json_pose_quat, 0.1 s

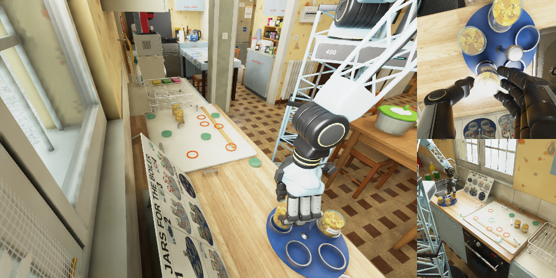R 703 -79 112, 1 2 -100, 84 54 2, 52, tips 0 -37 176, 30 30 177, 0 39 179, -30 29 177. Camera 1113 -154 589, -75 -34 -57, -43 90 2
{"arm": {"position": [0.703, -0.079, 0.112], "rotation": [0.001, 0.477, 0.879, 0.013], "gripper": 0.052, "thumb": [0.000, -0.037, 0.176], "index": [0.030, 0.030, 0.177], "middle": [0.000, 0.039, 0.179], "ring": [-0.030, 0.029, 0.177]}}

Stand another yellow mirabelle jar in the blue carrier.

{"arm": {"position": [0.703, -0.080, 0.108], "gripper": 0.037, "thumb": [0.000, -0.030, 0.175], "index": [0.030, 0.029, 0.177], "middle": [0.000, 0.027, 0.176]}}
